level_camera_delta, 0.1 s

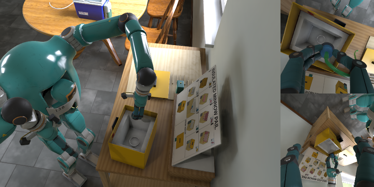R -258 719 395, 25 95 19, -60 0 80, 126, tips 0 -75 146, 12 74 147, -12 74 147. L -15 879 618, -18 98 -1, -7 0 100, 22, tips 0 20 145, 12 -18 146, -12 -20 147. Base. Camera 1942, 0 77 64, 100 0 0

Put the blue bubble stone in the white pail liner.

R500500500500500500500 L493511471499500500485t500488495i500509497m500511496 B500500500
